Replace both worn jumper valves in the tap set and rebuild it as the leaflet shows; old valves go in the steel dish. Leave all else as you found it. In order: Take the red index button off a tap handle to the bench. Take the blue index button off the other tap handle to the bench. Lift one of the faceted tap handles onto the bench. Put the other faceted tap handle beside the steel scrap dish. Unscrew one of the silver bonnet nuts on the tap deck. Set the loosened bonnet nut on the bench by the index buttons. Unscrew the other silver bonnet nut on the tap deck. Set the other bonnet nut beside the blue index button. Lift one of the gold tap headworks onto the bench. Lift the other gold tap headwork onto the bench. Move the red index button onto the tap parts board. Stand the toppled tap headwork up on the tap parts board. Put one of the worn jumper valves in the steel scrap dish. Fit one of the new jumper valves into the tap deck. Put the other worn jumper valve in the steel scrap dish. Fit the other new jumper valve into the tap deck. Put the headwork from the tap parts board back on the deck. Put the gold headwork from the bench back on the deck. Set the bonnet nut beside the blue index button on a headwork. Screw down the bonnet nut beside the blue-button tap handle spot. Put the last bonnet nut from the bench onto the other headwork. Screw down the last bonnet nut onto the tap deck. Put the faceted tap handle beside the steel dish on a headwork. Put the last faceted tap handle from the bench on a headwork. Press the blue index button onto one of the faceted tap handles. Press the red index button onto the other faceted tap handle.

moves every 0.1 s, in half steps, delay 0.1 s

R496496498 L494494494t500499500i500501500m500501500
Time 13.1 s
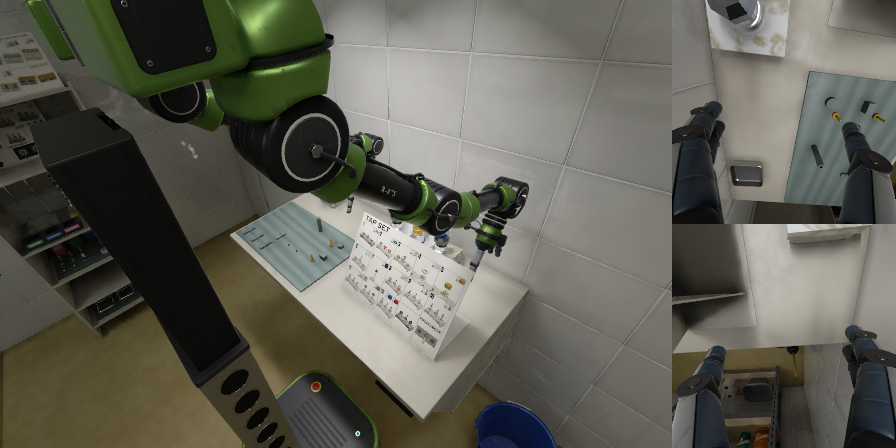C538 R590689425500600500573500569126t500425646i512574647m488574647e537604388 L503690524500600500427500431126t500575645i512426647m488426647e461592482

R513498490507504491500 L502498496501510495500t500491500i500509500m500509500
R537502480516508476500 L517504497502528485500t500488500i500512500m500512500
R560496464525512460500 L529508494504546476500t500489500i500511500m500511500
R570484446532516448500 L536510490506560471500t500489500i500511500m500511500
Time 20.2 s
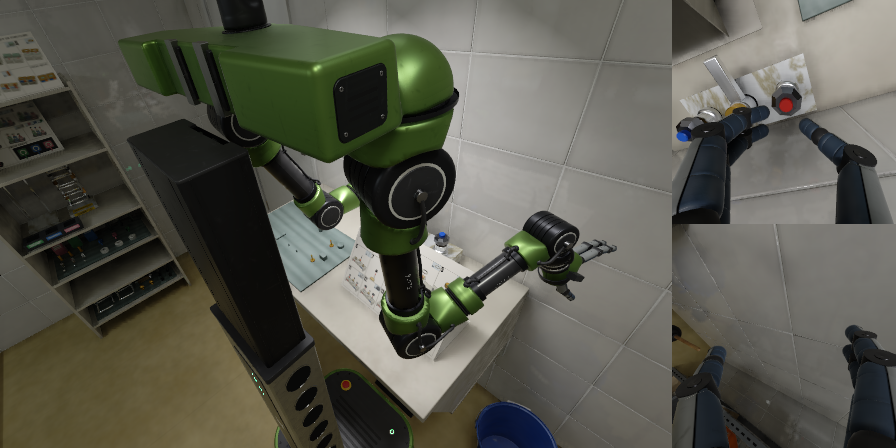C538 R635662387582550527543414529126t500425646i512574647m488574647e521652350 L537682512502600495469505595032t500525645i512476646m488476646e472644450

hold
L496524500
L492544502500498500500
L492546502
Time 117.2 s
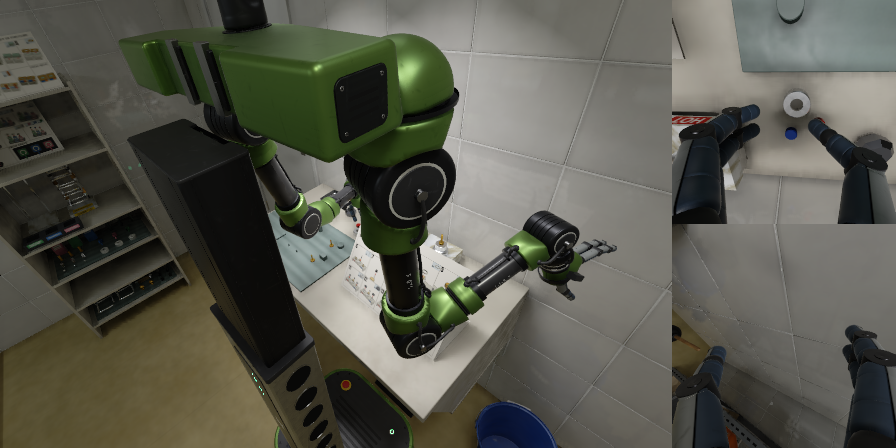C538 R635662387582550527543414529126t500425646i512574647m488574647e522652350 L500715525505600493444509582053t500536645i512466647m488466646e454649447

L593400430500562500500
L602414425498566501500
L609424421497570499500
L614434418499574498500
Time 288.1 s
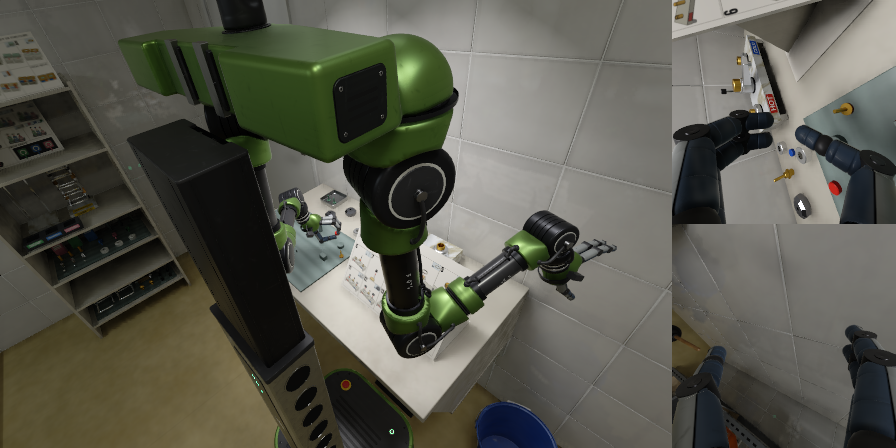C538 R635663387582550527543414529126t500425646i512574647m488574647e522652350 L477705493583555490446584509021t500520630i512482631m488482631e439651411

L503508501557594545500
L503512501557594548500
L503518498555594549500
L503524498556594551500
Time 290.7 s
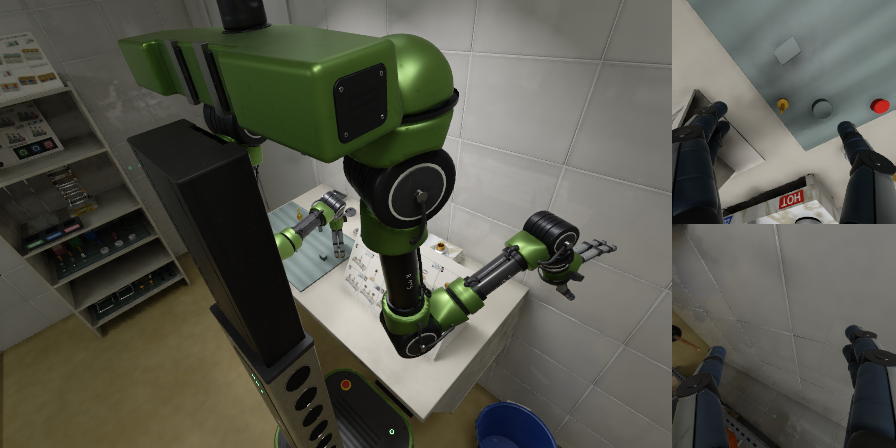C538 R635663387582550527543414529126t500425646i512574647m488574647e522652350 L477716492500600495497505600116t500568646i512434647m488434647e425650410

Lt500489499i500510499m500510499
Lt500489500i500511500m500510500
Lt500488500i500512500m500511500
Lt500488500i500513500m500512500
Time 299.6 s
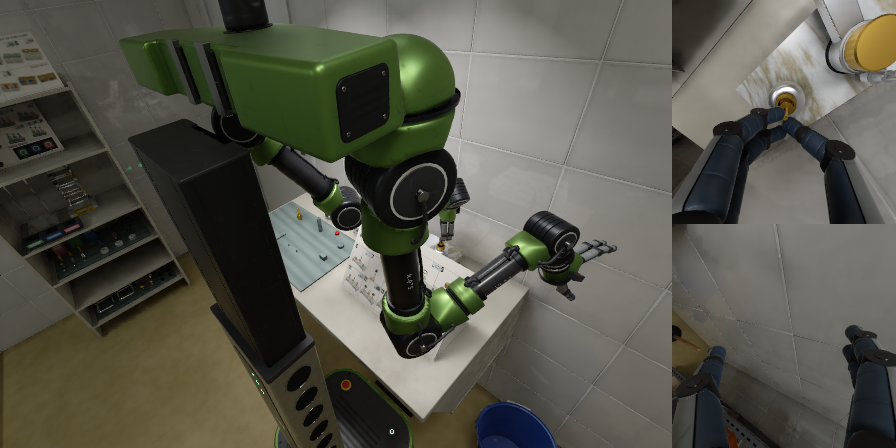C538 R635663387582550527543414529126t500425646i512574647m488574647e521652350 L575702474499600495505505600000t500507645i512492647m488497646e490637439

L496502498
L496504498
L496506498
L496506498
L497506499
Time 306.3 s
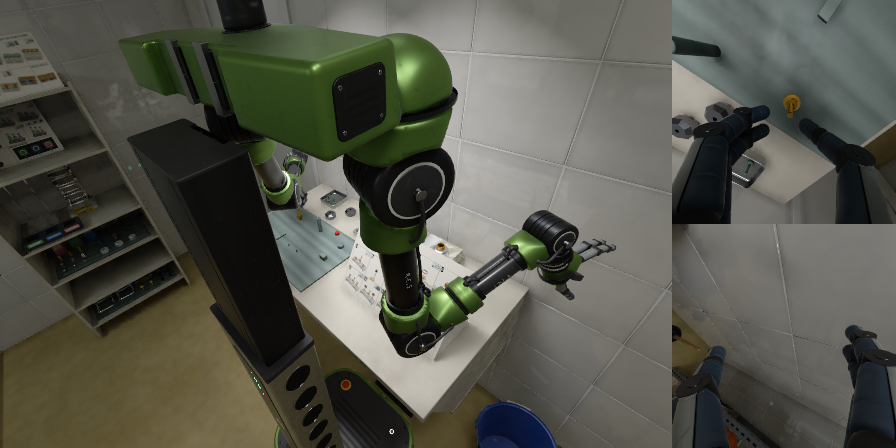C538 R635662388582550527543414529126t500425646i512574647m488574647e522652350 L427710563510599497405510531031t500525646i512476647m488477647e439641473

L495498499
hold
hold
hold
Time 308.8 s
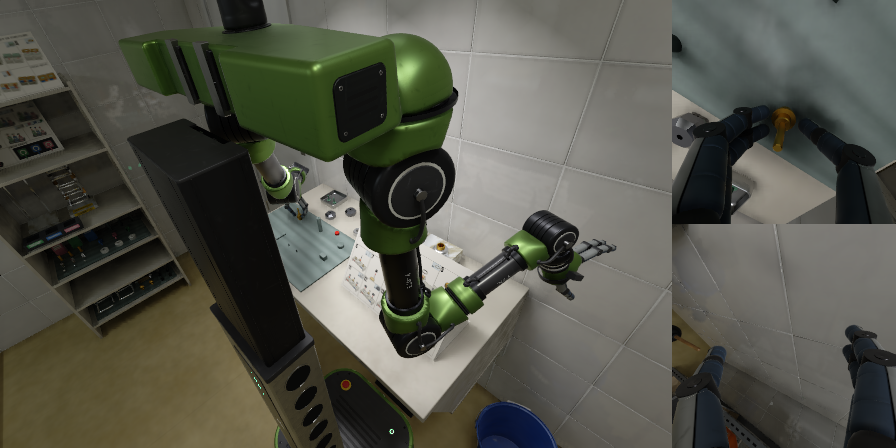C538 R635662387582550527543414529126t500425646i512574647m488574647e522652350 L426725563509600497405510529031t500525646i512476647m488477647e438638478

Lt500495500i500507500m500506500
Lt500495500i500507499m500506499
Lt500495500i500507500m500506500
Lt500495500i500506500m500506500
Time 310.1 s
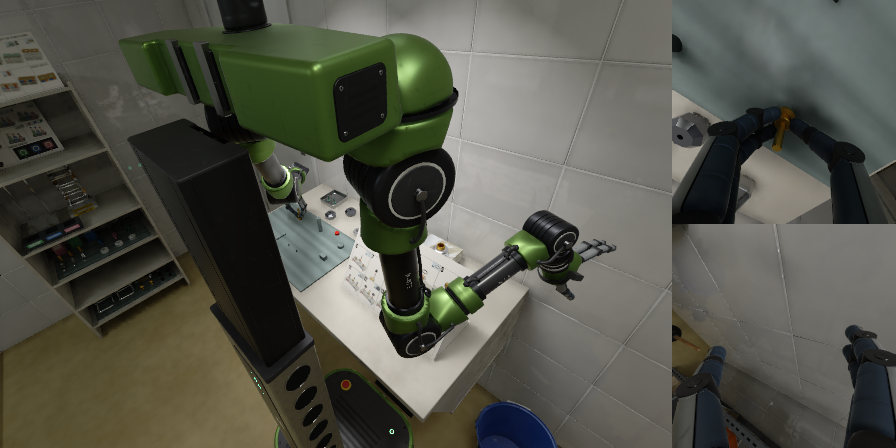C538 R635663387582550527543414529126t500425646i512574647m488574647e522652350 L426725563510600497405510529009t500514645i512488646m488487647e438638478

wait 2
Lt500491497i500507498m500510496
L499494498
L499488498i500508497m500511496
L499484498
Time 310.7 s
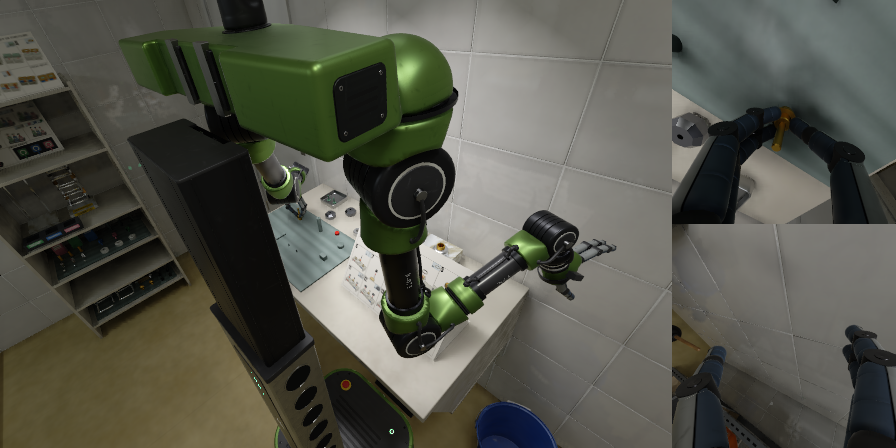C538 R635662387582550527543414529126t500425646i512574647m488574647e522652350 L426725563510600497405510529009t500514645i512488647m488487647e438638478

L499484498i500509496m500507497
Lt500491496
Lt500490496i500509496
Li500510496m500507497
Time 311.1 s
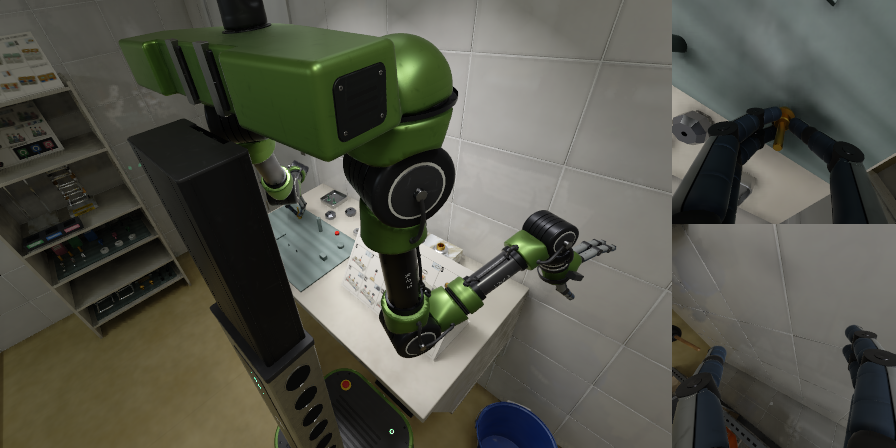C538 R635662388582550527543414529126t500425646i512574647m488574647e522652350 L426723563509600497405510529007t500513645i512489646m488490646e438639477

Lt500489496m500508497
hold
L501494497
L501486497
L502474496
L514456492500502500500
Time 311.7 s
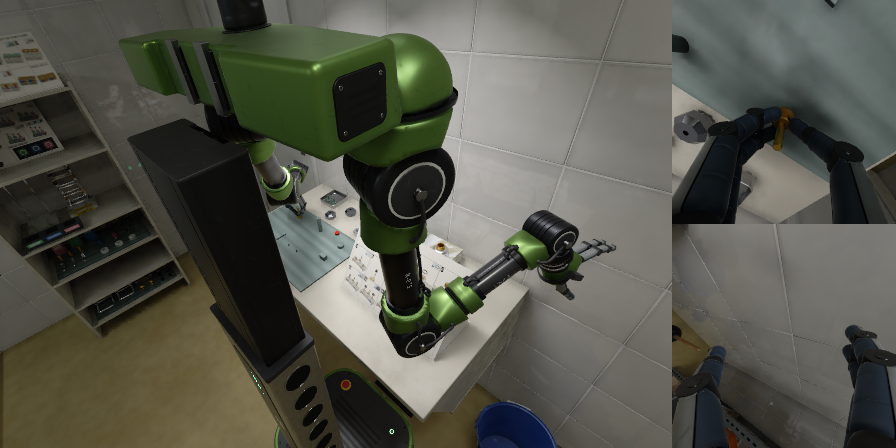C538 R635662388582550527543414529126t500425646i512574647m488574647e522652350 L426723563509600497405510529007t500513645i512489646m488490646e438639477

L532442483500506500500
L561432470500512500500
L591430457500518500500
L614436446500522500500
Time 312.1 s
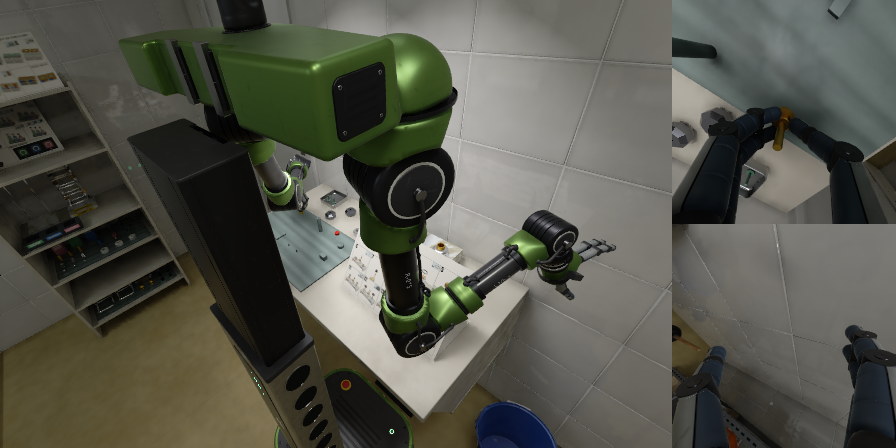C538 R635662388582550527543414529126t500425646i512574647m488574647e522652350 L431714560509600497406510533006t500513645i512489646m488490646e440641472

L626442441500526500500
L631448438499528498500
L632454437499530498500
L634458436499530498500
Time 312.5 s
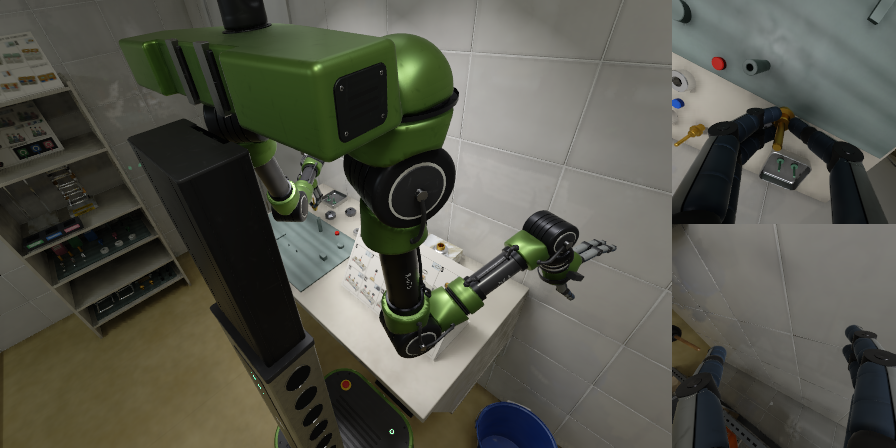C538 R635663387582550527543414529126t500425646i512574647m488574647e522652350 L451705552508600496411509545006t500513645i512489646m488490646e445646462

L636462435499532498500t500490496i500511495
L636466435499532498500
L636468435497534499500
L637470437498534501500
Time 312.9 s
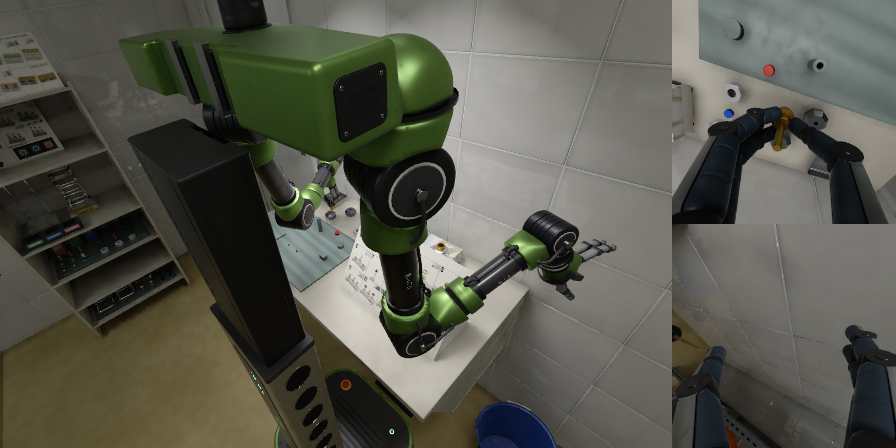C538 R635663387582550527543414529126t500425646i512574647m488574647e522652350 L472700542508600495420509559006t500513645i512489646m488490646e449648455

L637472437500534500500
L639476436499534498500
L639478436499534498500
L639480436499534498500
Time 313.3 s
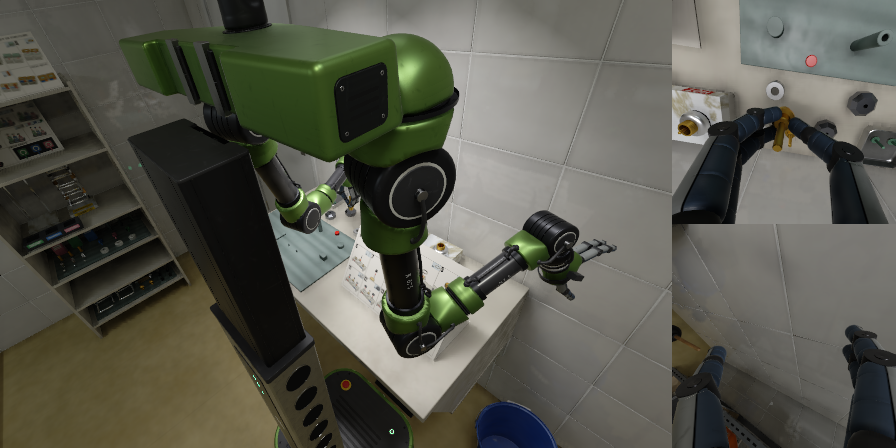C538 R635663387582550527543414529126t500425646i512574647m488574647e522652350 L490696534506600493431509571006t500513645i512489646m488490646e454648452

L639482436499532498500
L639488436499532498500
L639494436499532498500
L635502438499530498500
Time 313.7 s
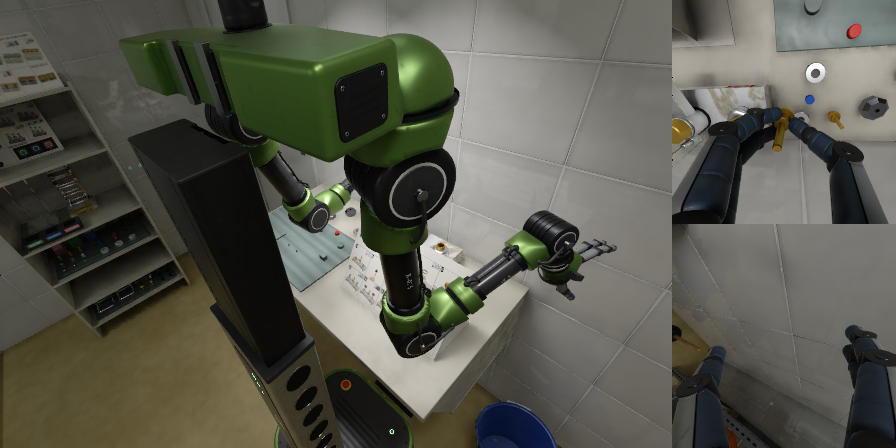C538 R635663387582550527543414529126t500425646i512574647m488574647e522652350 L515694523505600492446509584006t500513645i512489646m488490646e461647451

L627512440499528498500
L600524452499522498500
L567534467
L535528481
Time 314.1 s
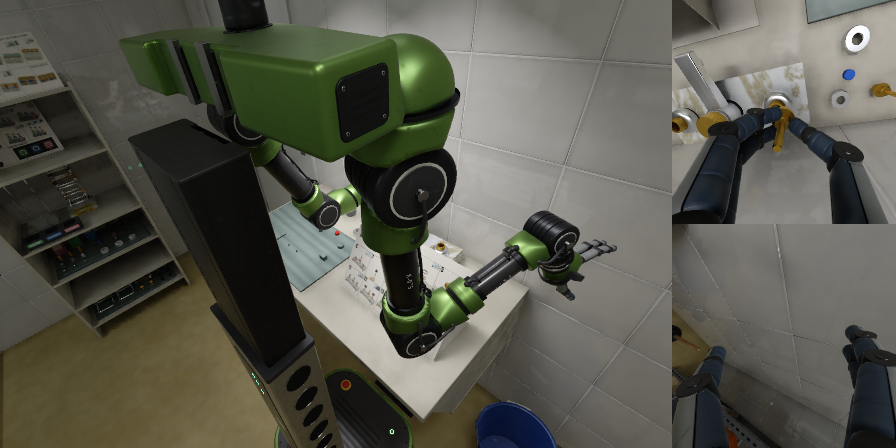C538 R635663387582550527543414529126t500425646i512574647m488574647e522652350 L534696515503600491459510591006t500513645i512489646m488490646e469644451

L514516492502504499500
L502506496502502499500
hold
hold
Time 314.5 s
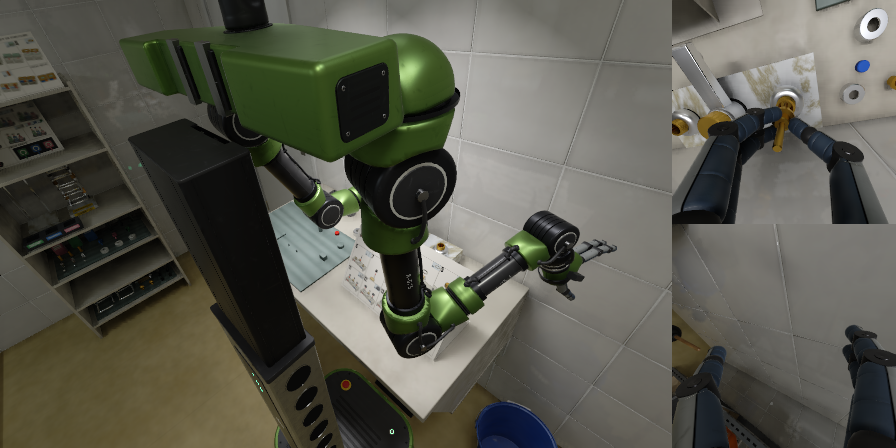C538 R635663387582550527543414529126t500425646i512574647m488574647e521652350 L537699513503600491461509591006t500513645i512489646m488490646e472643451

hold
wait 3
L496496500
hold
hold
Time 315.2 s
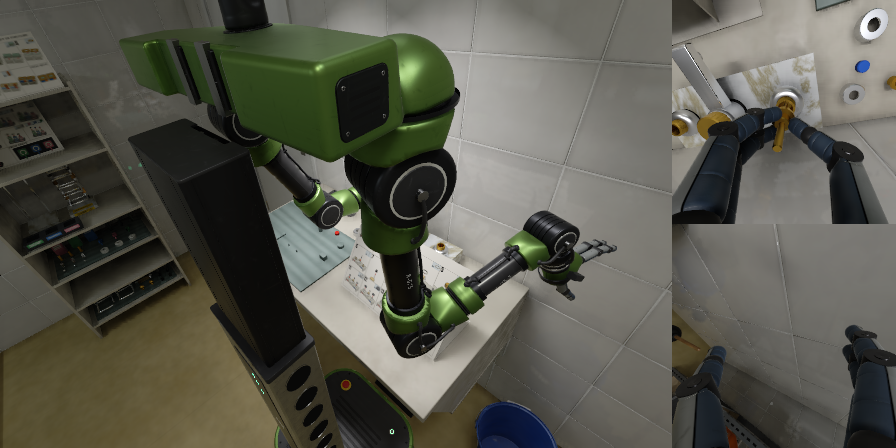C538 R635663387582550527543414529126t500425646i512574647m488574647e522652350 L537699513504600491461509591006t500513645i512489646m488490646e471644451

hold
L499504498502500499500
L501508497502500496500
L501512497i500512495m500507498
L499510498
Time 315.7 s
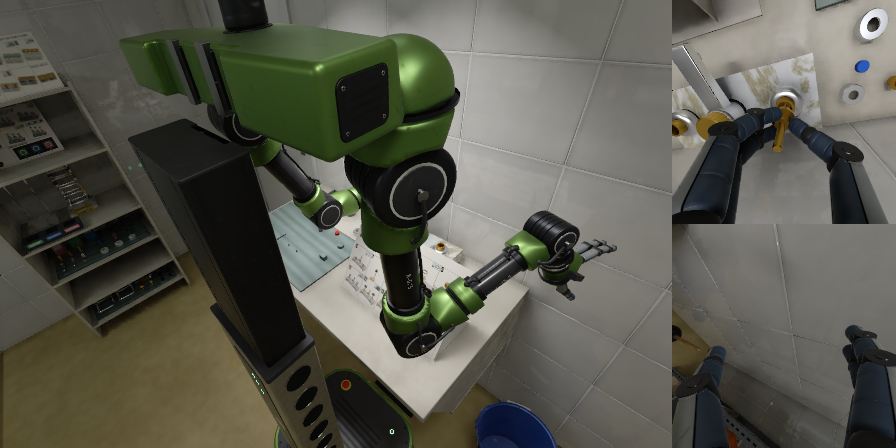C538 R635663387582550527543414529126t500425646i512574647m488574647e522652350 L537700513504600492461509591006t500513645i512489646m488490646e471644451

L499510498
L497510499
hold
hold
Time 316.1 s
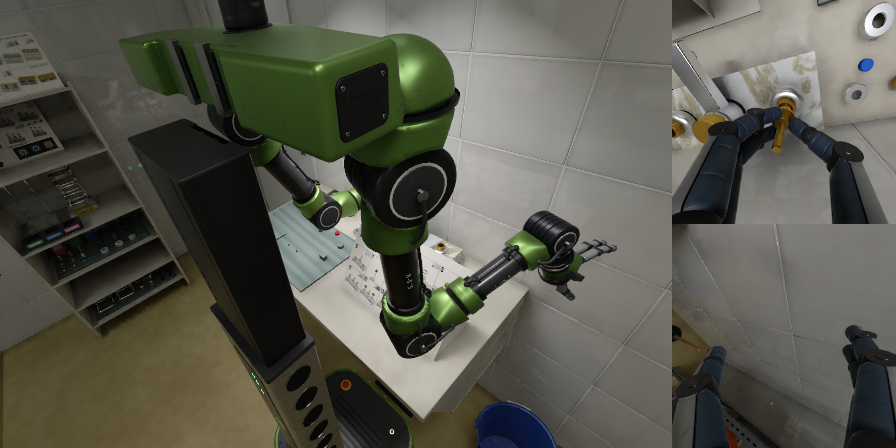C538 R635663387582550527543414529126t500425646i512574647m488574647e522652350 L537702513505600492461509592006t500513645i512489646m488490647e471644451

hold
hold
L499506498
L499514498
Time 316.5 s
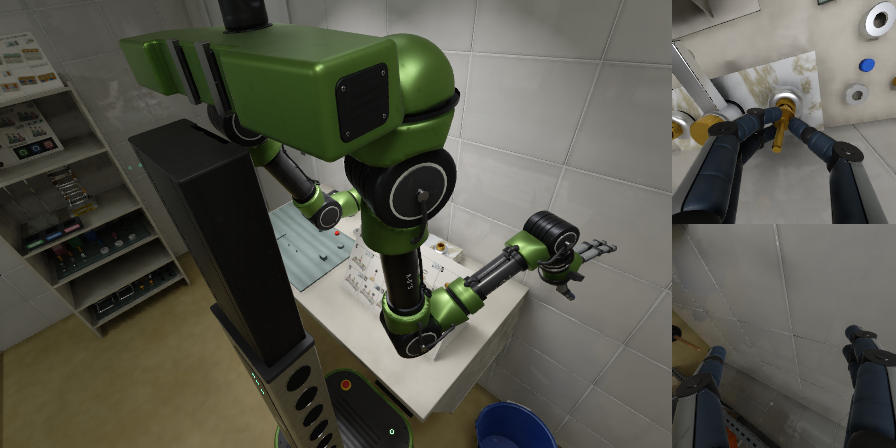C538 R635663387582550527543414529126t500425646i512574647m488574647e522652350 L537702513505600492461509592006t500513645i512489646m488490647e471644451

L499522498
L497524499
L497522499
L497520499
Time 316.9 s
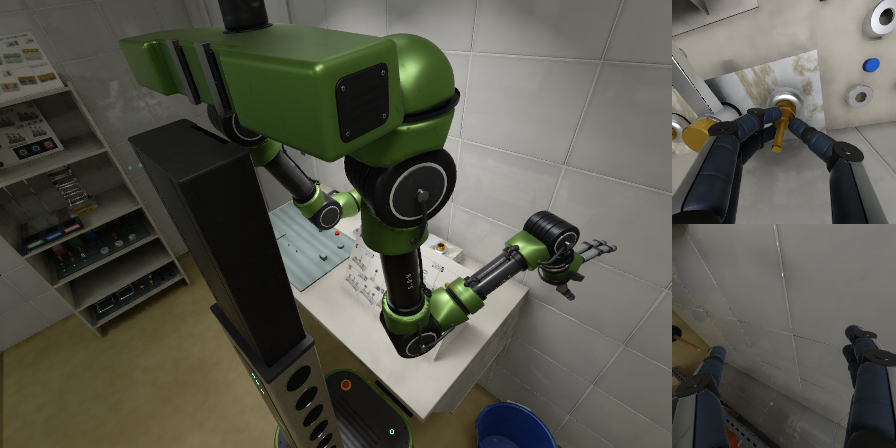C538 R635663387582550527543414529126t500425646i512574647m488574647e522652350 L537706513505600492461509592006t500513645i512489646m488490647e471644451

hold
hold
hold
hold
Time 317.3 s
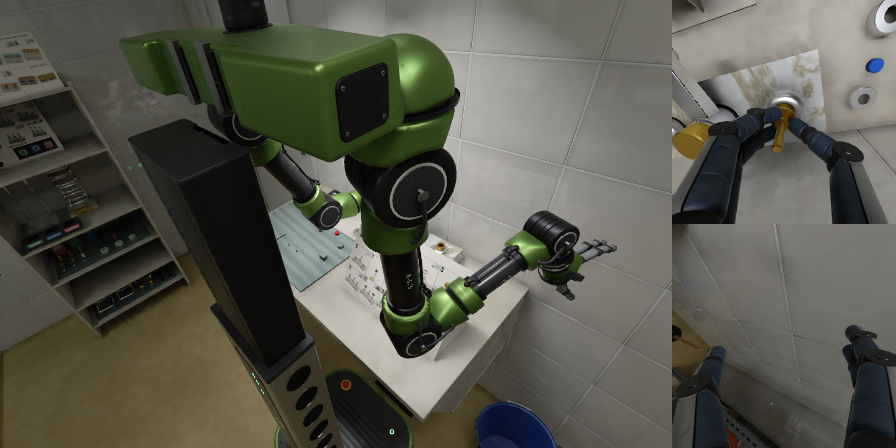C538 R635663387582550527543414529126t500425646i512574647m488574647e522652350 L537708513505600492461509592006t500513645i512489646m488490647e471644451

Lt500495498i500506497m500504498
Lt500499500i500501500m500500501
L497498499t500502500i500498500m500498500
Lt500503500i500497500m500497500
L497498499t500504500i500496500m500496500
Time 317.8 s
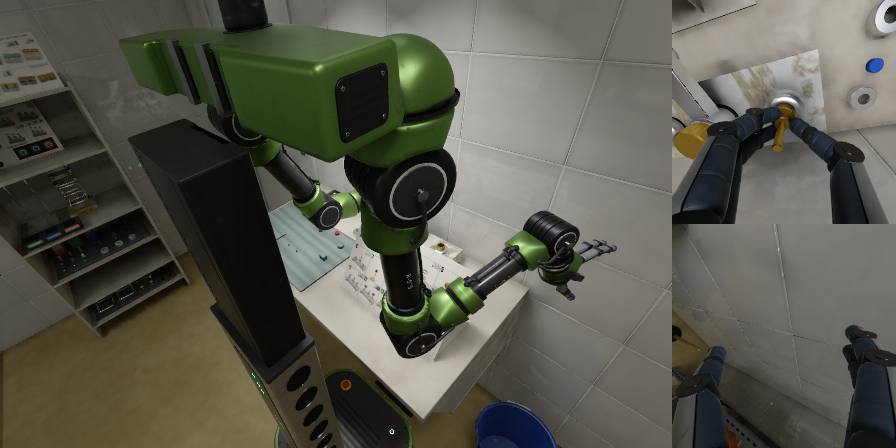C538 R635663387582550527543414529126t500425646i512574647m488574647e522652350 L537708513505600492461509592010t500515645i512488647m488488647e471644451

L497494499t500508500i500492500m500490500
L499478498t500508500i500489500m500487499
L497460499i500492500m500491499
L490438511
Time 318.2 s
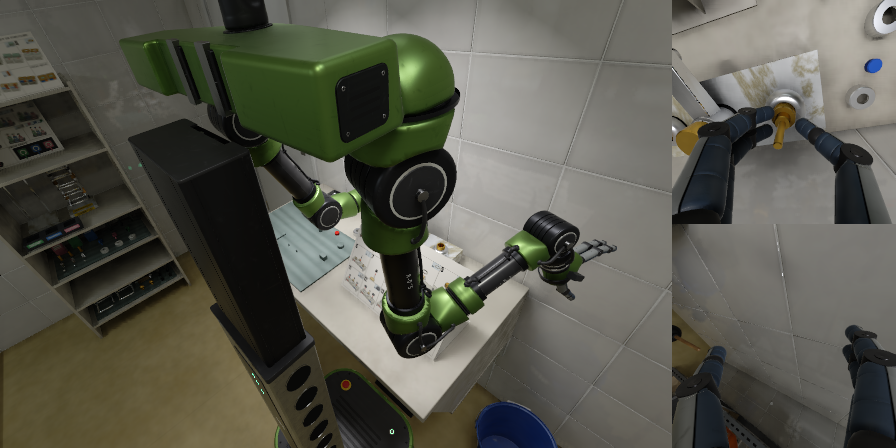C538 R635663387582550527543414529126t500425646i512574647m488574647e522652350 L537706513505600492461509592026t500522645i512479646m488479647e471644451

L478424525m500499500
L457436553501502502500
L438460579499506503500
L422492600
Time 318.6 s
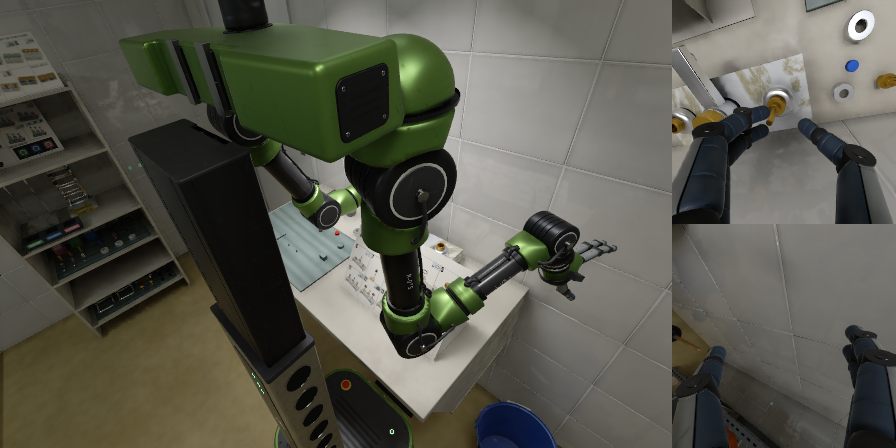C538 R635663387582550527543414529126t500425646i512574647m488574647e522652350 L533696518505600493461509592031t500524645i512476647m488476646e470644451

L417516610498508501500
L415536611500508500500
L414546610500508500500
L416556606501508502500
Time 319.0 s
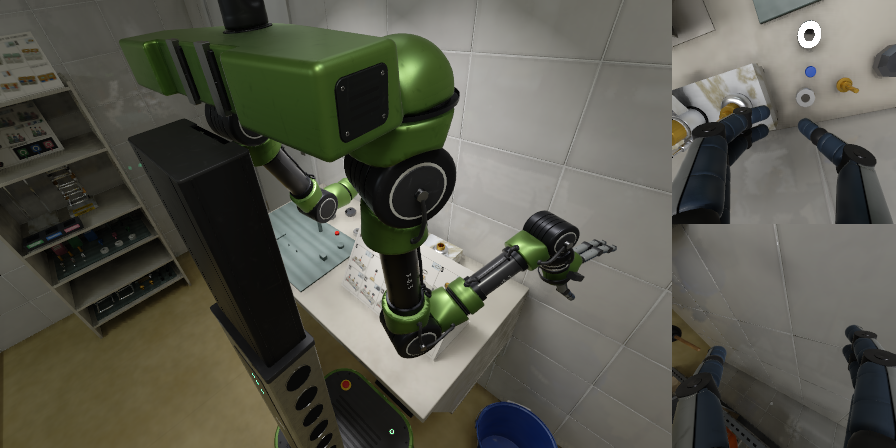C538 R635663387582550527543414529126t500425646i512574647m488574647e522652350 L521699534504600491465510593031t500524645i512476647m488476646e467643458

L419560602501508502500
L428560590501508502500
L438556576
L459540548502504499500
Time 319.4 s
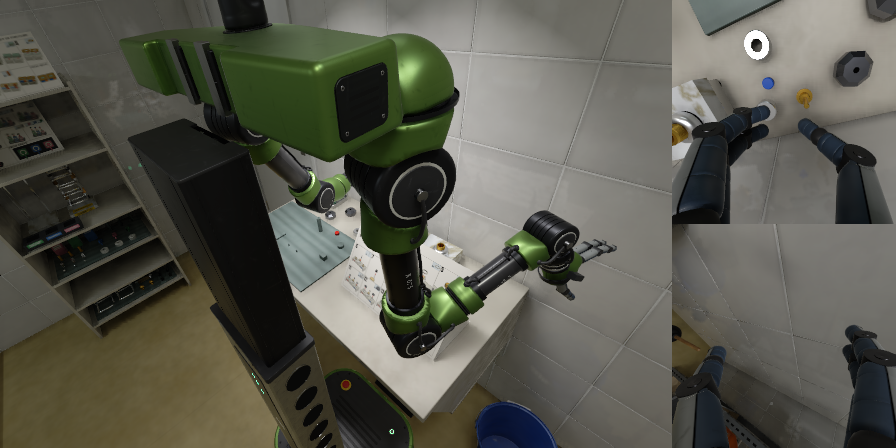C538 R635663387582550527543414529126t500425646i512574647m488574647e522652350 L509708550502600490469510595031t500524645i512476647m488476646e465640466

L476522526
hold
L497500502
hold
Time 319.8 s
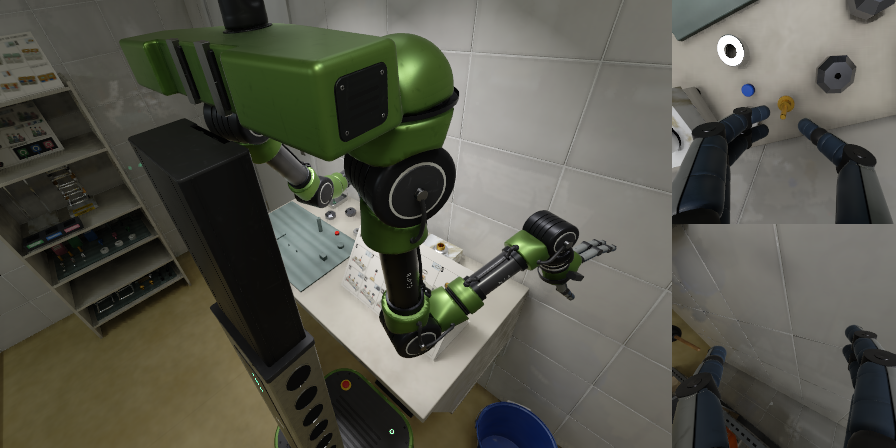C538 R635663387582550527543414529126t500425646i512574647m488574647e521652350 L505712555503600491470510595031t500524645i512476647m488476646e465638470

hold
L502518499500502500500
L503538498
L503562498
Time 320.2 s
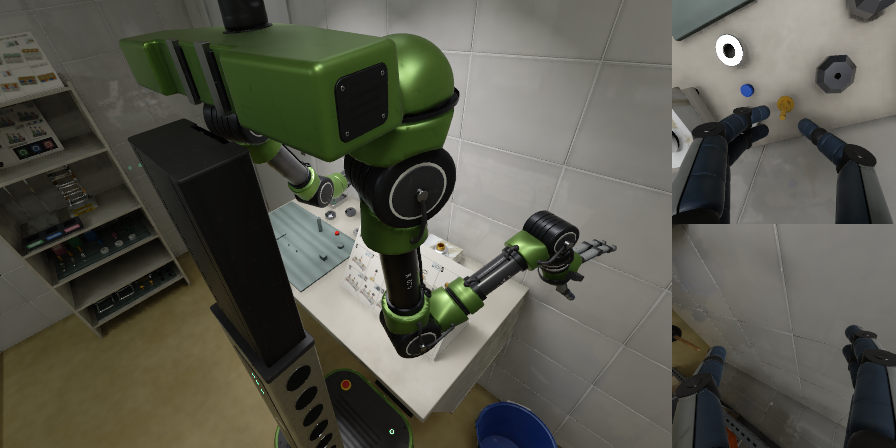C538 R635663387582550527543414529126t500425646i512574647m488574647e521652350 L505714555503600491471509595031t500524645i512476647m488476646e465638471

L503576498
L501570497
L501556497
L499534498
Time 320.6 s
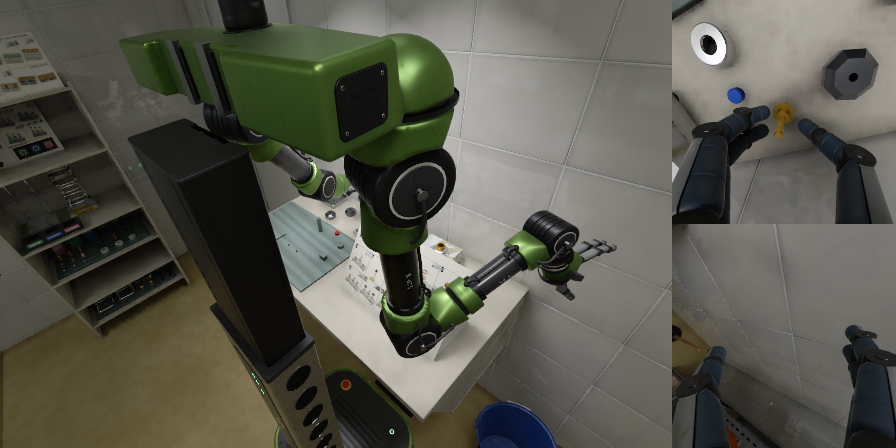C538 R635663387582550527543414529126t500425646i512574647m488574647e521652350 L506725555503600491471510595031t500524645i512476647m488476646e467635474

hold
hold
hold
hold
hold
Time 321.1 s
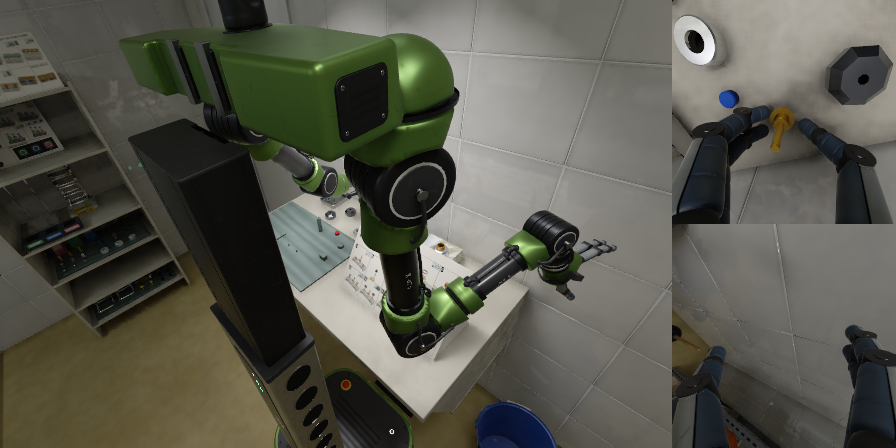C538 R635663387582550527543414529126t500425646i512574647m488574647e521652350 L506728555503600491471510595031t500524645i512476647m488476646e469633477

Lt500496500i500505500m500504500
hold
Li500505500m500504500
Lt500496500i500505500m500504500
Lt500496500i500505500m500504500
Lt500496500i500505500m500504500
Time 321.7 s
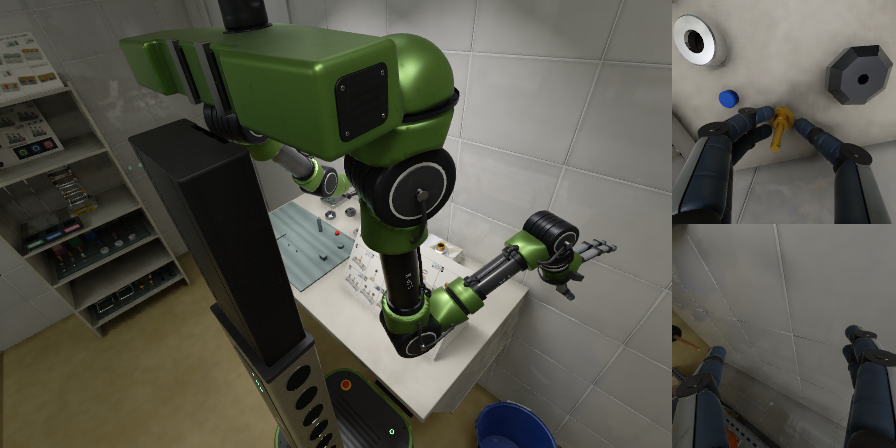C538 R635663387582550527543414529126t500425646i512574647m488574647e521652350 L506728555503600491471510595022t500520645i512482647m488480646e469633477

Lt500496500i500505500m500504500
Lt500496500i500499500m500504500
Lt500496500m500504500
Lt500496500m500504500
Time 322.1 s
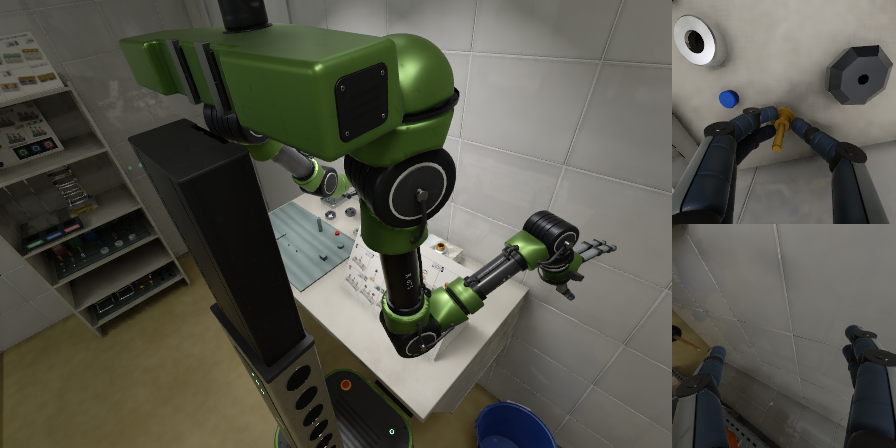C538 R635663387582550527543414529126t500425646i512574647m488574647e521652350 L506728555503600491471509595013t500515645i512484647m488485646e469633477

Lt500499500i500502500m500501500
Lt500496498i500506498m500504498
Lt500491496i500509497m500507497
Lt500490496i500509497m500508497
Lt500491496
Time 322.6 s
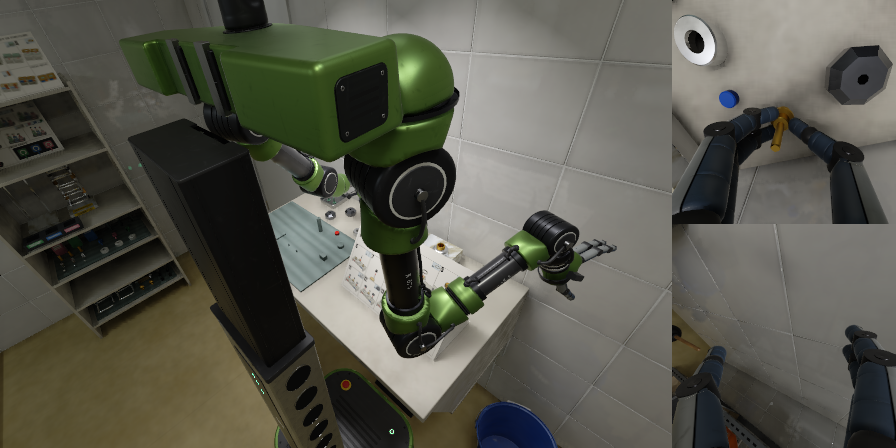C538 R635663387582550527543414529126t500425646i512574647m488574647e521652350 L506728555503600491471510595009t500513645i512486646m488487646e469633477

L498496497t500494497m500505498
L498490497
L498484497t500494498
L499482498i500506498m500504499
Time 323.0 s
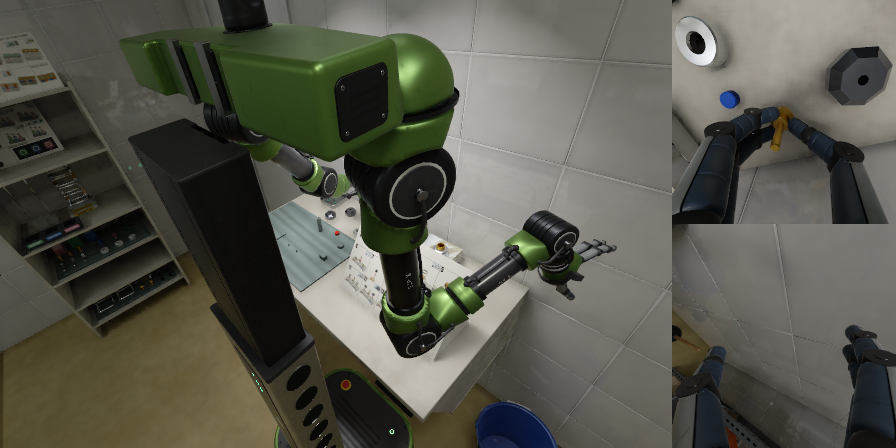C538 R635663387582550527543414529126t500425646i512574647m488574647e521652350 L506727555503600491471510595008t500512644i512487646m488488646e469633476

L499486498
hold
L499494498t500492497i500507498m500505498
Lt500491496i500508497m500507497
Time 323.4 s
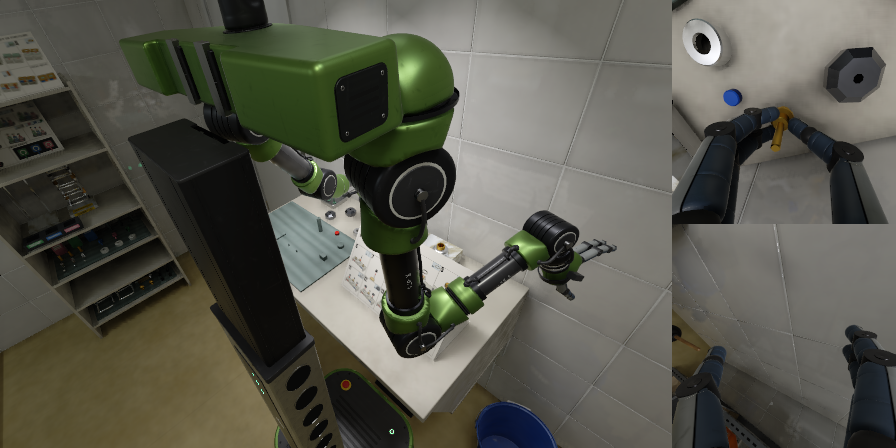C538 R635663387582550527543414529126t500425646i512574647m488574647e521652350 L506726555503600491471509595008t500512644i512487646m488488646e468634475

Lt500490496i500509497
hold
L499492498t500490496i500510496m500507497
L499482498
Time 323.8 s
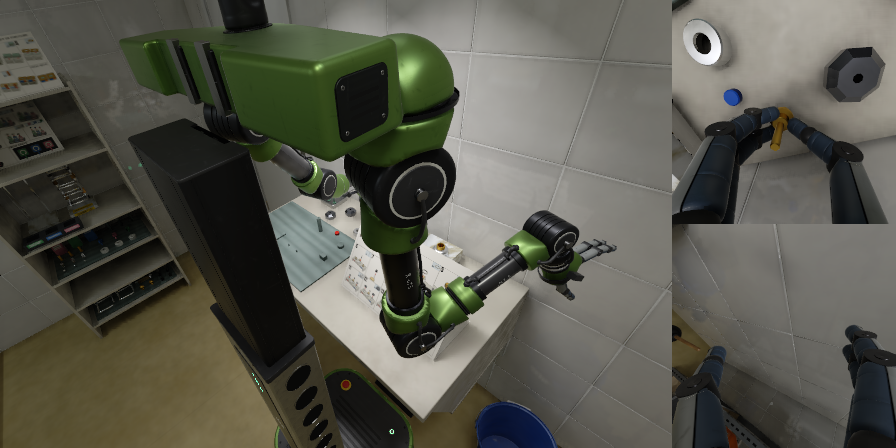C538 R635663387582550527543414529126t500425646i512574647m488574647e521652350 L506725555503600491471510595007t500512644i512487646m488488646e468634475

L501462497
L503440493
L512416481500502500500
L525396464500504500500
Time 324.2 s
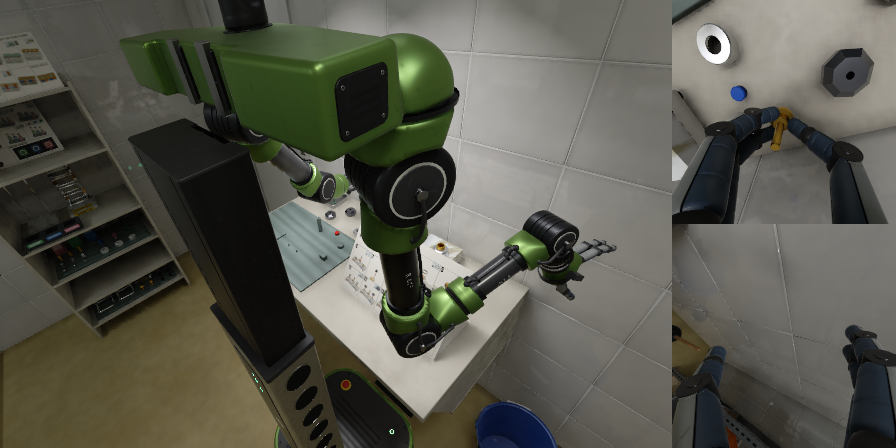C538 R635663387582550527543414529126t500425646i512574647m488574647e521652350 L506720555503600491471509595007t500512644i512487646m488488645e467636473

L543388447500506500500
L556390429500508500500
L568400415498510501500
L576412405498510501500
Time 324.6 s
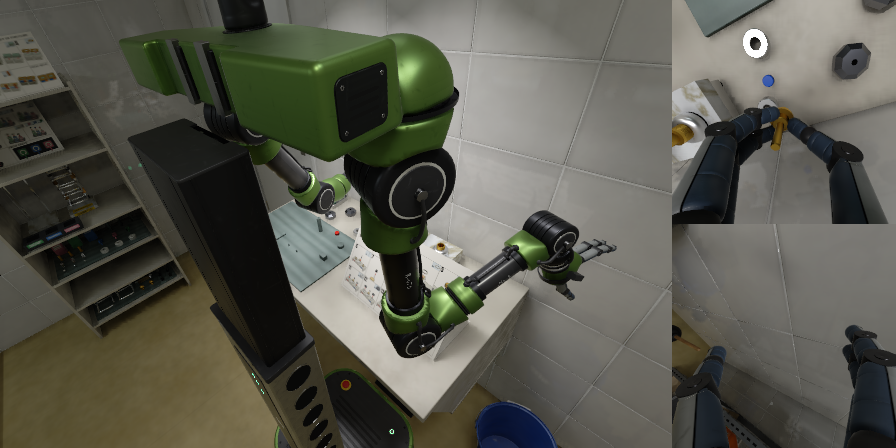C538 R635663387582550527543414529126t500425646i512574647m488574647e521652350 L513703547503600492474509596007t500512644i512487646m488488645e465640466

L581422398498512501500
L585434393498512501500
L588442389498514501500
L589450388497514499500
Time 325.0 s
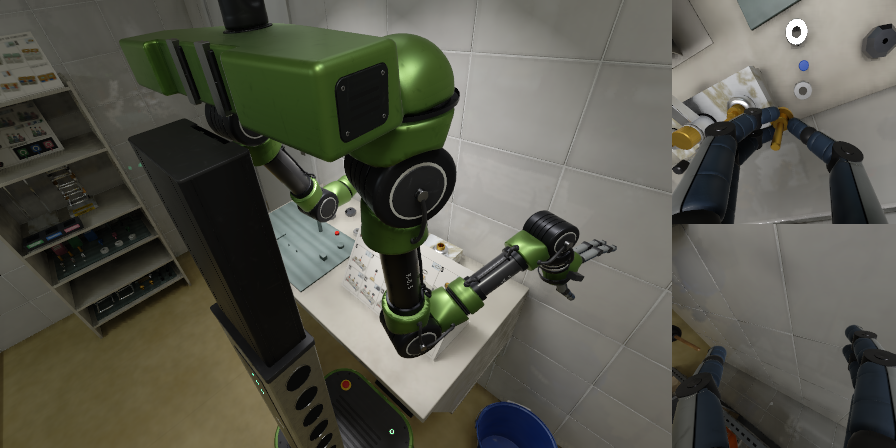C538 R635663387582550527543414529126t500425646i512574647m488574647e521652350 L526692532501600491480509598007t500512644i512487646m488488645e468643458

L591458387499516498500
L592466385499516498500
L593474384500516500500
L593480384498516501500
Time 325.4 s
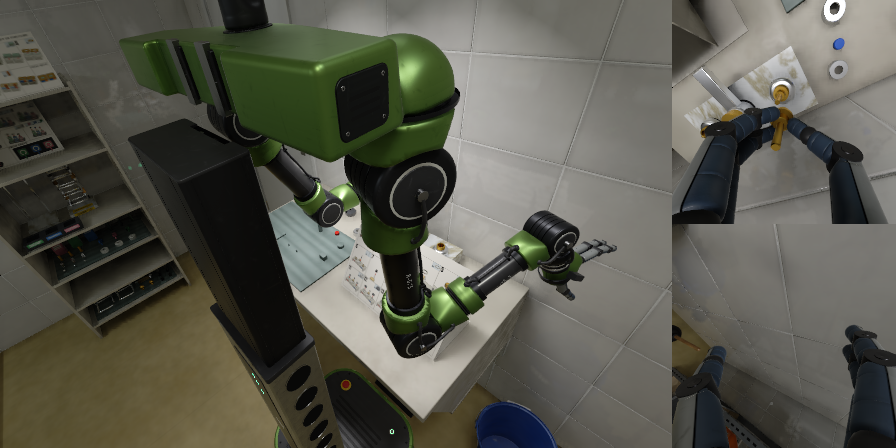C538 R635663387582550527543414529126t500425646i512574647m488574647e521652350 L540685514501600491488509599007t500512644i512487646m488488645e472643453

L595488383498516501500
L593494384497516499500
L593506384499516498500
L592518385499514498500
